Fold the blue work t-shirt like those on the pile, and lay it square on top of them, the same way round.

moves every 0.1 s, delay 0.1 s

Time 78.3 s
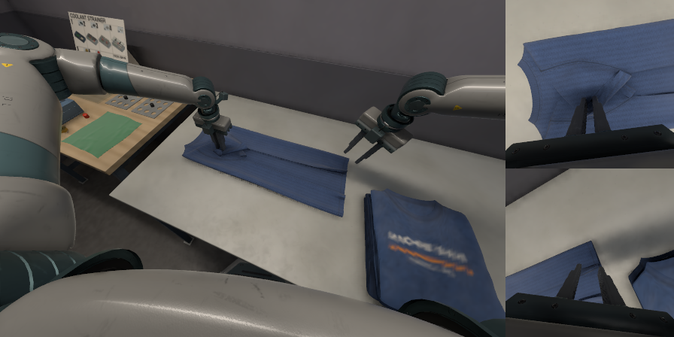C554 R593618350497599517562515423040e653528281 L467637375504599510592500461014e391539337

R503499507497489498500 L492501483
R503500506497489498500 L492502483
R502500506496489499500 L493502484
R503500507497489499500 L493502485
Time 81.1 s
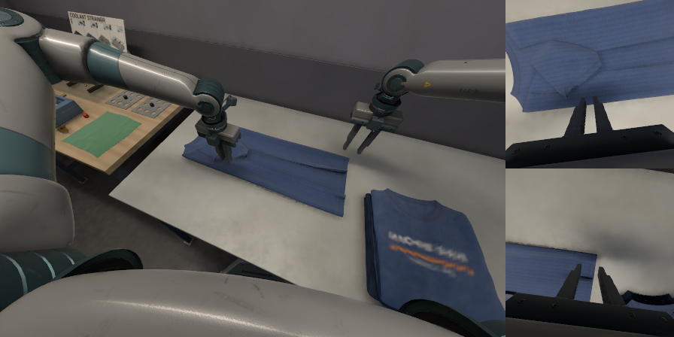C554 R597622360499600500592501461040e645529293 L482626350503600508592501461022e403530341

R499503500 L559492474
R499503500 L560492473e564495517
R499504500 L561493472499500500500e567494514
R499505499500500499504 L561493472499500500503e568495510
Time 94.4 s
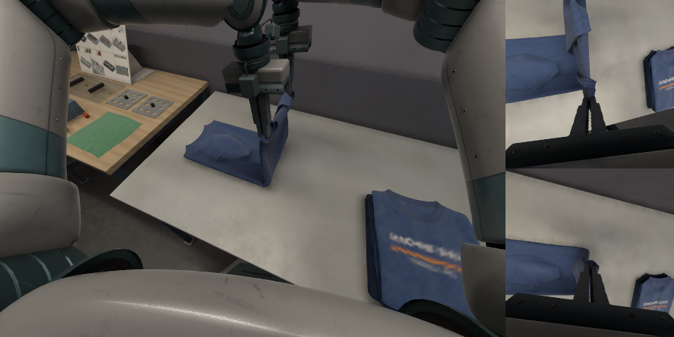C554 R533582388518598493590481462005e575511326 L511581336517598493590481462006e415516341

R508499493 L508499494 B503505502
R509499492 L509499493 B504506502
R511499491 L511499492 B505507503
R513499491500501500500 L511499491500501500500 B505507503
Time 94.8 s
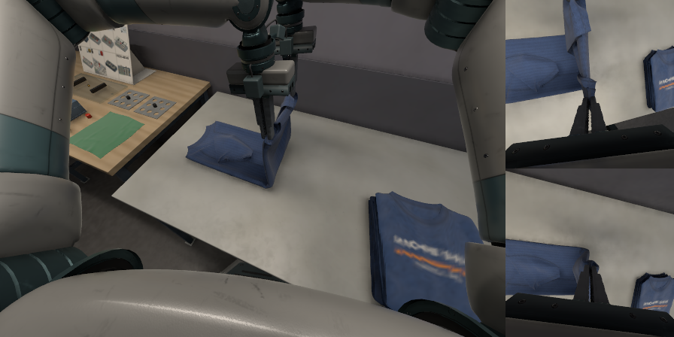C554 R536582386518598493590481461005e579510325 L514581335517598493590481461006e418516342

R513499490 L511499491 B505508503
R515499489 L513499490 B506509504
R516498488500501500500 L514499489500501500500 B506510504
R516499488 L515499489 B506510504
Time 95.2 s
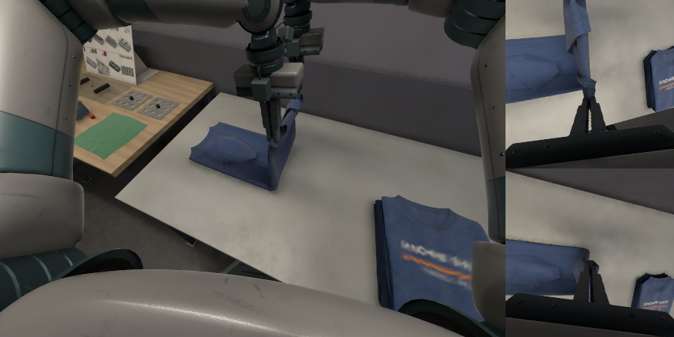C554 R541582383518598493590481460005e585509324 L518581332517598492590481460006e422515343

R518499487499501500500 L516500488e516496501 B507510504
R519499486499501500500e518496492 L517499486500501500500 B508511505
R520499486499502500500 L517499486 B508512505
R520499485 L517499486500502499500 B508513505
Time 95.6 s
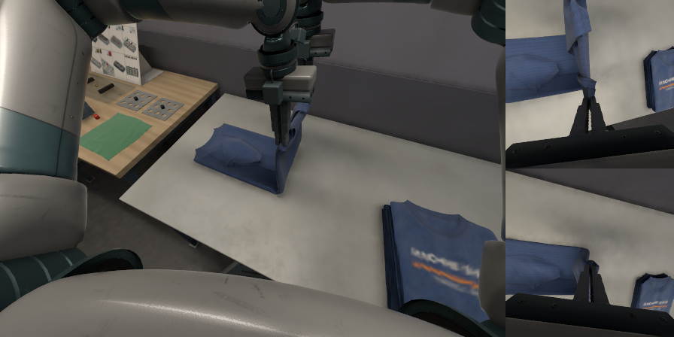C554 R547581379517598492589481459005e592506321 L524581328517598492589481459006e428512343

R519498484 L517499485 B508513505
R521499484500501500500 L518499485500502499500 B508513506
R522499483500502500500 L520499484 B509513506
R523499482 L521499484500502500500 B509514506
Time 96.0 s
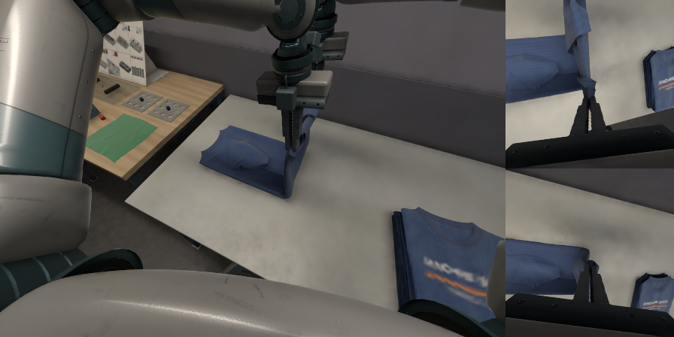C554 R554581374517598492589481458005e600505317 L530581323517598492588481457006e435512344

R523499482500502500500 L521500484 B509514505
R523499482 L520500483 B509515506
R523498481 L520499482500501500500 B510515506
R523499481500501500500e522498486 L520499482500502500500 B510515506
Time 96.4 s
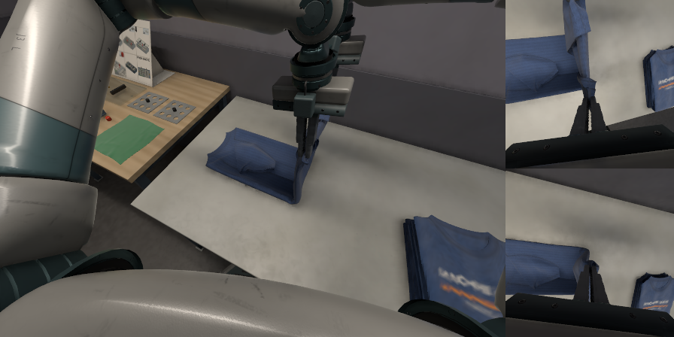C554 R562581368517598492588482456005e609505312 L537581318517598492588481456006e443511344

R523499481500502500500 L520499483 B510515506
R524499481 L521499482 B510515506
R523498480500502500500 L521499481500501499500 B510515506
R523498480499502499500 L521499481500502499500 B510515507
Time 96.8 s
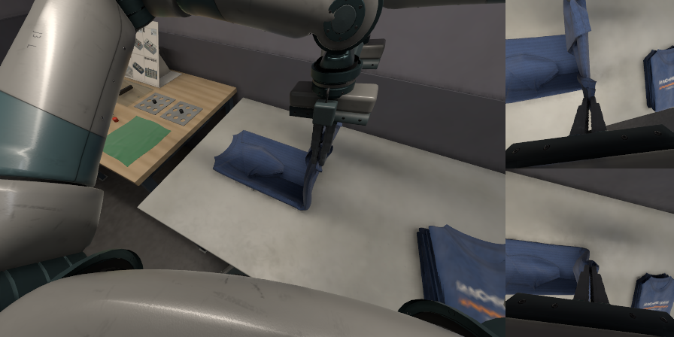C554 R570581362516598492587482454005e618503306 L544581312517598491587481455006e452509343

R524499480 L521499482 B510516507
R523499480499502499500 L520499482500502500500e525496494 B510516506
R522499480e521500482 L519499482 B510516506
R522498480500502500500e520500481 L520499481500502500500 B510515506
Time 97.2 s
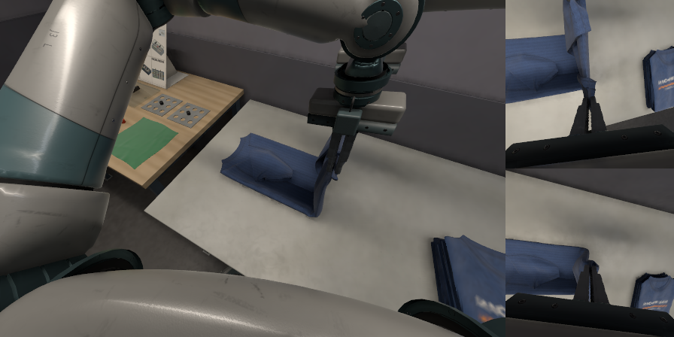C554 R579581355517598491586481453005e626504300 L552581306517598491586481453006e461508341

R522498480e520500481 L520499481 B510515506
R522499481 L519499482 B509514506
R521499481500501500500 L518499482500501499500 B509514506
R520499481500502499500 L518499482 B509514506
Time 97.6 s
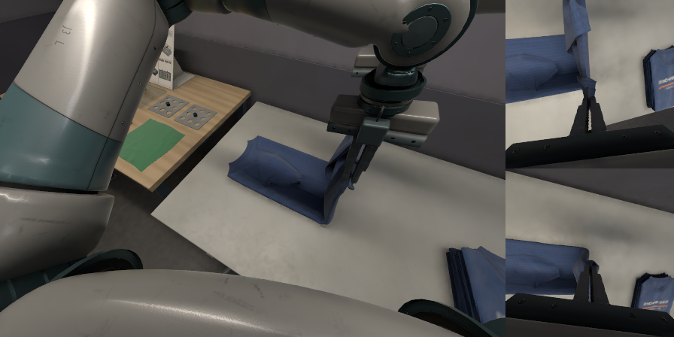C554 R586581349516598491585482451005e633504293 L559581300516598490585481452006e470507339

R520498481 L517499482500502500500 B509514506
R519499482 L516499483500502500500 B509513505
R519499482499501500500 L516499484 B509513505
R518499482499502500500 L516499484 B508513505
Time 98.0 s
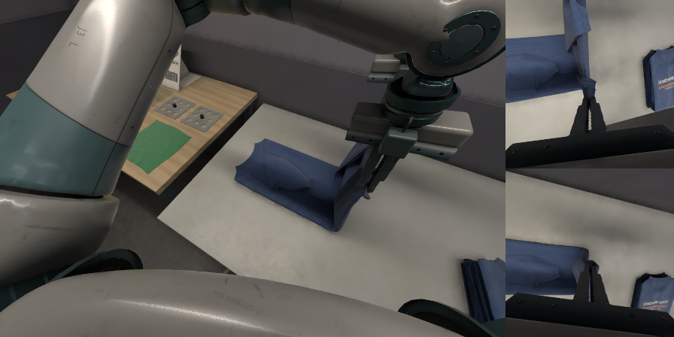C554 R594581343517598491585481450005e639505287 L565581295516598490584481450006e478506336

R517499483e514503483 L515499485500501500500 B507512505
R515498484 L514498485 B507511505
R515498484500501500500 L513499485500502500500 B507511505
R514499485500501500500 L513499486 B507511504
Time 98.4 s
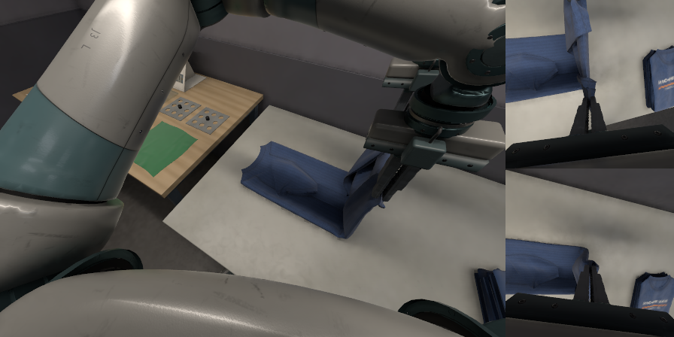C554 R600581338516598490584481449005e644507280 L571581290516598490584481449006e484506333

R513499486 L512500488 B507510504
R512499488500501499500 L511499488500501499500 B506509504
R512499488 L510499489 B505508503
R511499489 L509499489 B505507503
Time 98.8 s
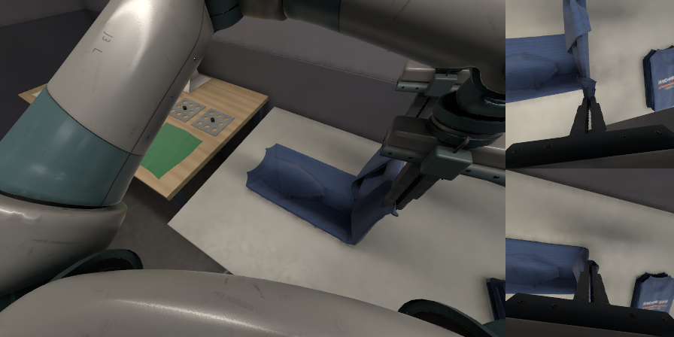C554 R605581333516598490583481448005e648508275 L575581286516598490583481448006e489506331

R509498489500501500500 L508499490 B505507503
R508499491 L507500491500501500500 B504506503
R507499492 L505499493 B503505502
R506498492 L504499493 B503505502
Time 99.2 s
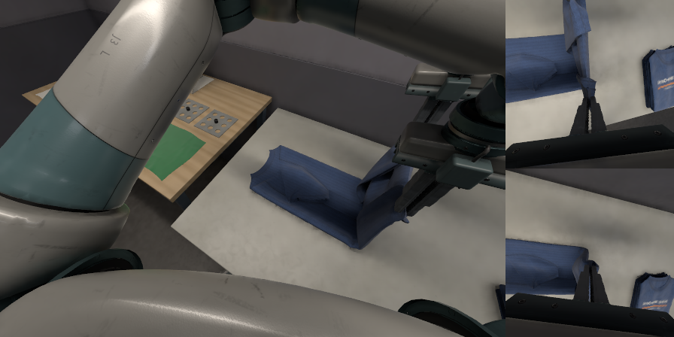C554 R608581330516598490583481447005e651510271 L578581283516598489583481447006e493507329

R505498493 L504499493 B503504501
R503499495 L503499495 B502503501
R502499496 L502499497 B501502501
R502499497500501500500e501499497 L501499497
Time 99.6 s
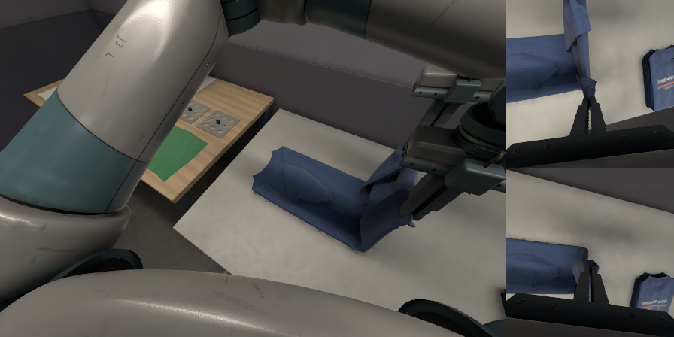C554 R610581328516598490583481447005e652511269 L580581281516598489583481447006e495507328

hold
hold
L499499499
R498499499
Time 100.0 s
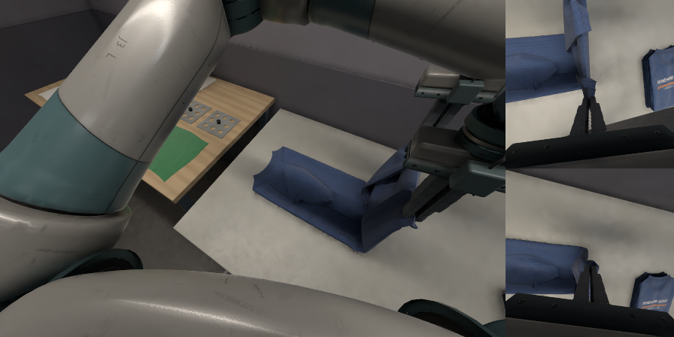C554 R611581328516598490582481446005e652510269 L580581281516598489583481447006e495507328

hold
hold
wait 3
R495500503500500499500 L496499504
R491500506 L492500508500500499500
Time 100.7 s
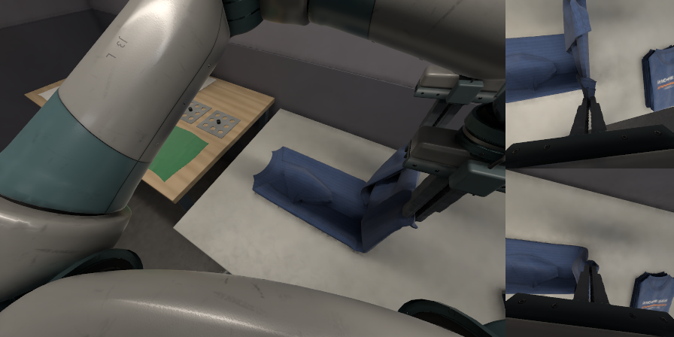C554 R610581328516598489582481446005e652510269 L580581281516598489583481447006e495507328

R486500510499499498500 L487500511499500498500
R483500511499499498500 L483499511
R480499511499499498500 L481499511499500498500
R479499511499500498500 L481499511499500498500
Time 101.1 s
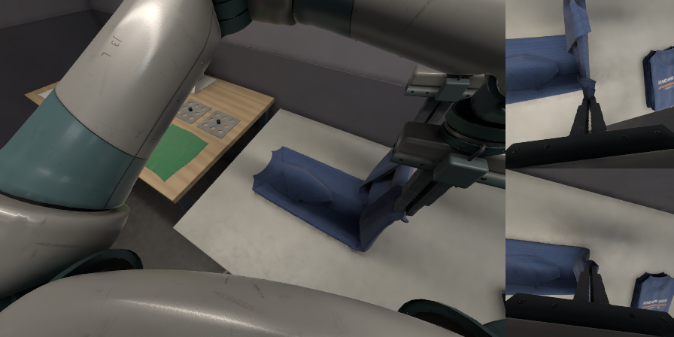C554 R606582331518598488582479447005e648508275 L576581285518598488582479447006e488508332

R479499512499500498500 L480500512499500498500
R478500513499500497500e479491526 L478501512499500498500
R476503514499500497500e477492527 L476503513498500497500
R475505514498500497500e475493529 L475505514498500497500
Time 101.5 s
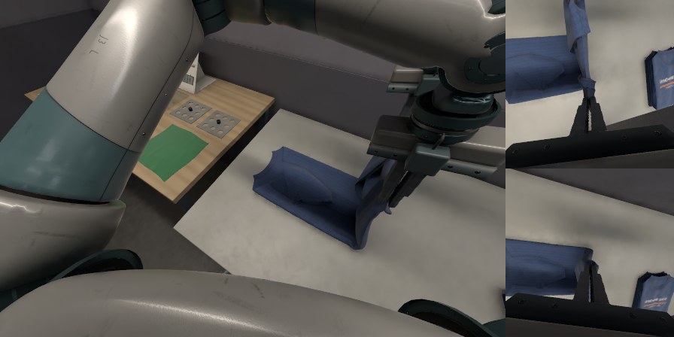C554 R599582336520597487582476448005e641505284 L570582289520597487582476447006e479509337

R475509514498500496500 L475510514497500496500
R477512513498500496500 L477514514497500496500
R478516513498500495500 L477519513497500495500
R478519513497500495500 L477522513497500495500
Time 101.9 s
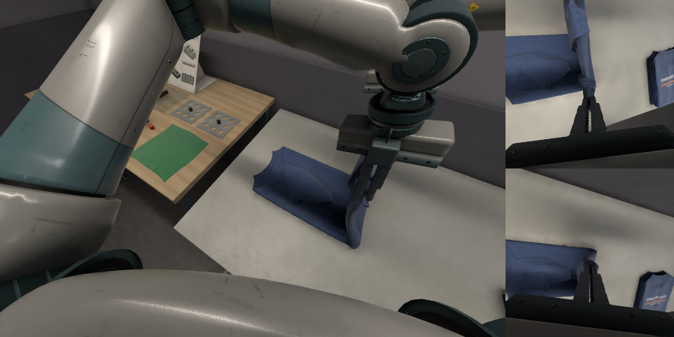C554 R592586341525596484580471448005e633504294 L562586294525596484580471448006e468515343

R477521514497500494500 L476524513497500495500
R476523514497500494500 L475524514496500495500
R475524514497500494500 L475524515496500494500e458529513
R475525513496500494500 L475524515496500494500e457530511
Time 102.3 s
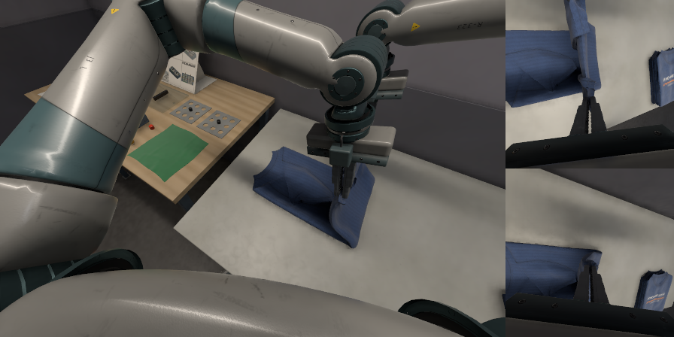C554 R584593346531593480578463450005e622507305 L554594299531593480578463450006e455525348

R475525513496500494500 L476524514496500494500
R475525513497500494500e460515531 L476523512496500494500
R476524513497500494500e460516529 L476523513496500494500
R476524514497500494500e460518528 L475524514497500494500
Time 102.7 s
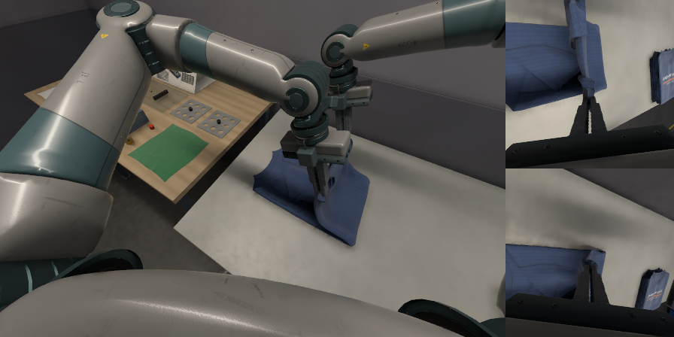C554 R576602350538589476575455451005e609512316 L546602304537589476575455452006e440535350

R476524513496500494500e459522528 L475524514497500494500
R476525514497500494500 L475525514496500494500
R476524514497499494500 L476524514496500494500
R475523514497499494500 L476523515496500494500
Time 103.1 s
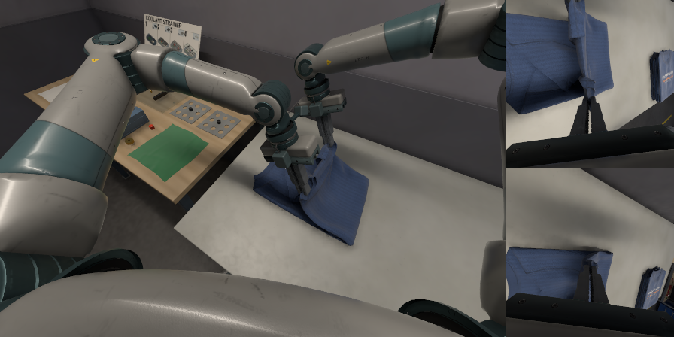C554 R568611355544585471571448453004e595519325 L538611309544585472572448454006e425547350

R475522514496499494500 L477522515496500494500
R476522514496500494500 L477522515496500494500
R479522513497500494500 L477521513496500494500
R480522512497500494500 L478520512496499494500
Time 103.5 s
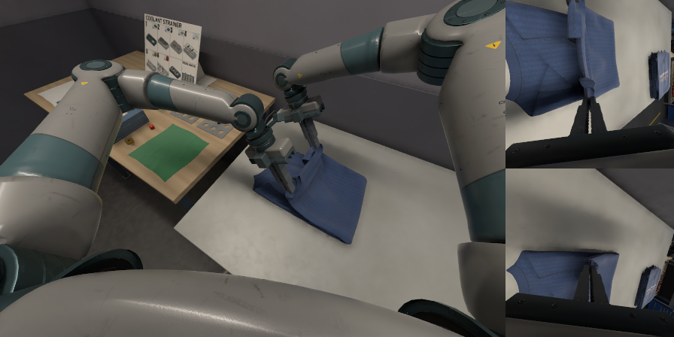C554 R560619361550580467568440457004e581529331 L530619315550580467567440456006e411558346

R481520512497499494500 L479519511497499494500
R482518512497500494500 L481519511497500495500
R483516511498499495500 L483517511497500495500
R485515509498500495500 L484515510497500496500
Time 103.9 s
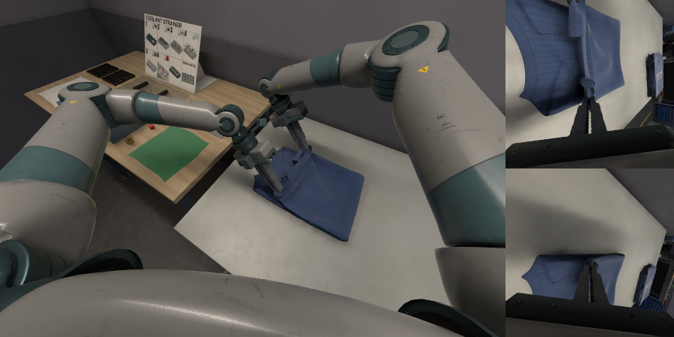C554 R553626365555575464563434459004e568539334 L523626319556575464563434459006e400567341

R486513508498499496500 L486514509498500496500
R487512508498500496500 L487513508498500496500
R489511507498499497500 L489512507498500497500
R491509505499500497500 L491511505498500497500
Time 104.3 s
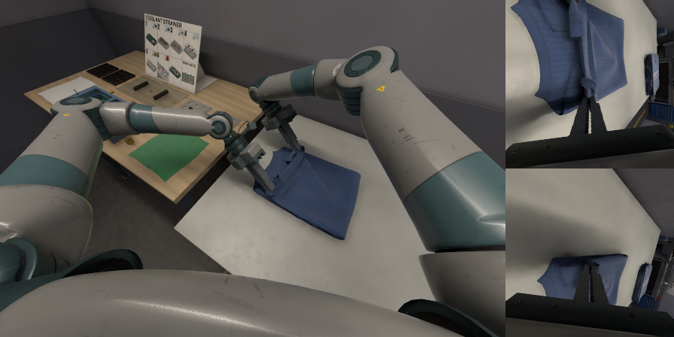C554 R548631369559571462560430461004e557548334 L518631322559571462560430461006e394573336

R495506503 L494507502
R498502500500500499500
hold
R501499499 L501499499
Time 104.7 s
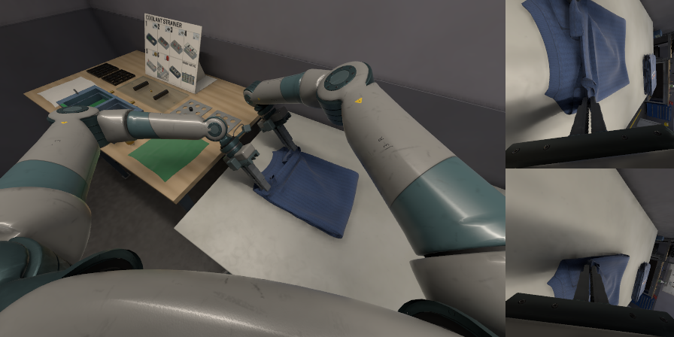C555 R546633370561570461558428462004e553551334 L516633323561569461558428462006e392575335

R501499499
hold
hold
hold
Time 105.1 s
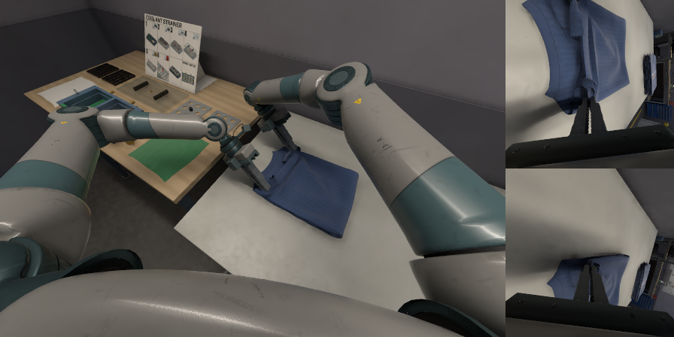C554 R546633370561570461558428462004e553551334 L516633324561569461558428462006e392575335

L502499499
hold
R501498498 L502499499
hold
hold
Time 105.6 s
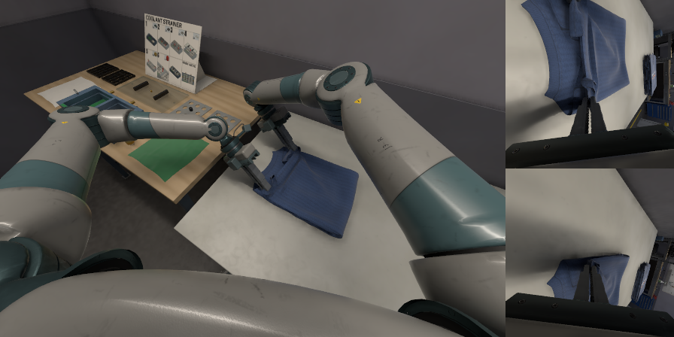C554 R546633370561570461558428462004e553551334 L516633324561569461558428462006e393575335

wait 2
R500500500 L497499501
R499500500500500500515 L495500503500500500515e496497499
R498500500500500500511 L494499503500500500510e496497499
R498499500500500500508 L496498502500500500512
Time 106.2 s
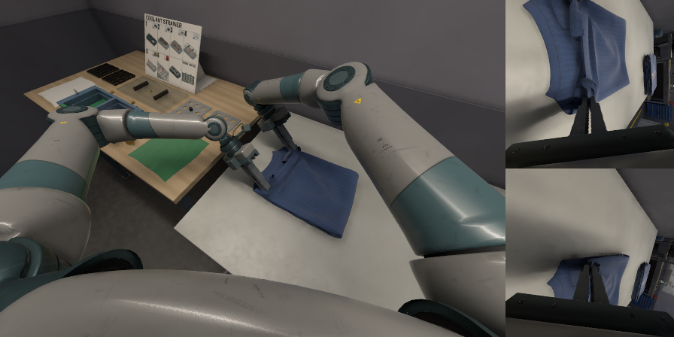C554 R546633370560570461558428462019e552552334 L515633324561569461558428462021e391574335

R498498501 L497497501501500501500
R497497502501500502514 L497497502501500502505
R494498503 L494498503501500503500
R491498505502500503500 L491499505502500503500
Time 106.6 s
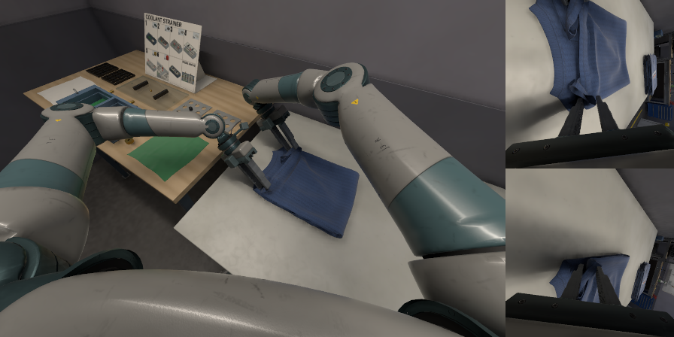C554 R544632371560570461559429462031e551551334 L513632325560570462559429462031e391572335

R486500508503500504500 L487500508503500504500
R481500511504500506500 L485500510504500506500
R478500513505499508500 L482500512505500508500
R477498514506499509503 L481499513506500509503
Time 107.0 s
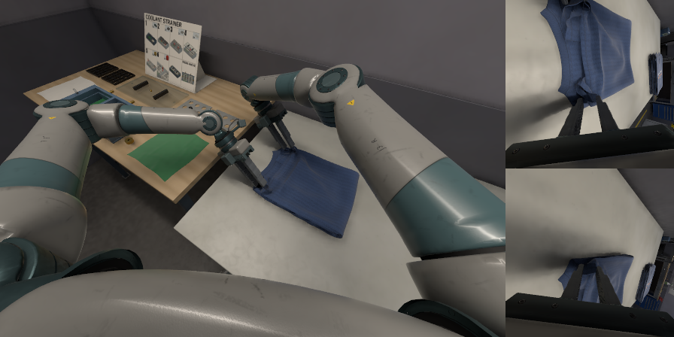C554 R539632375556574464562433459031e548552333 L509632328556575464563433460031e389568334

R478496513507500511500 L479497513507500511500
R480494512508500512505 L480494512508500512505
R481491511509500513500e513480501 L481490511509500513500
R483487511510500514505e520475501 L482486510509500514505
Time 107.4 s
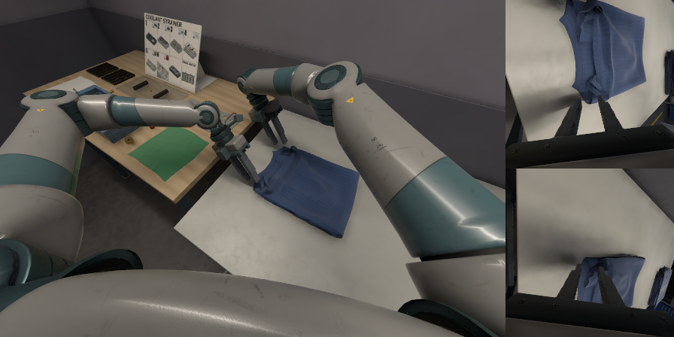C555 R531631380546584470570445455039e549548334 L502632333546584470570445455039e389561335

R484481509510500516500e527470501 L484480510510500516500
R487477508510500516500e533470500 L487478509510500516500
R491481504507500512500 L493482506507500512500
hold
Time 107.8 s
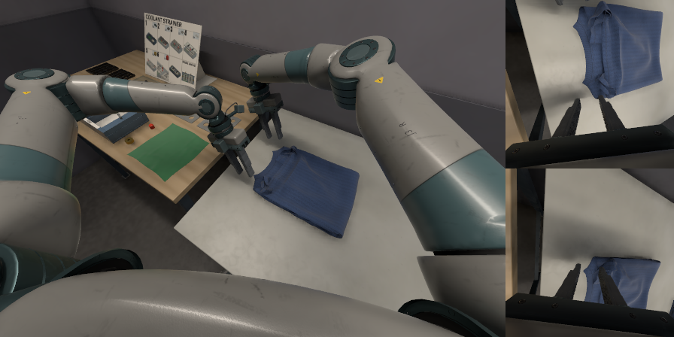C555 R526625383531593481578464450044e559537334 L496625337531593481578464450044e393550338

R498497499 L499497500
hold
hold
R508498493501500502496 L508499494501500502496
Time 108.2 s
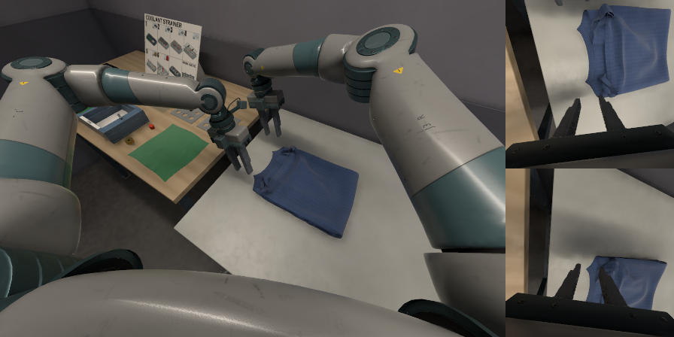C555 R525624384528594482580467449044e560537333 L495624337528594482579467449044e394549338

R516498488503500503491 L515498490503500503491
R522497484503500505500 L522498486503500505500
R523498483503500505495 L524497486503500505495
R521497483503500506500 L523497485503500505500e535489514
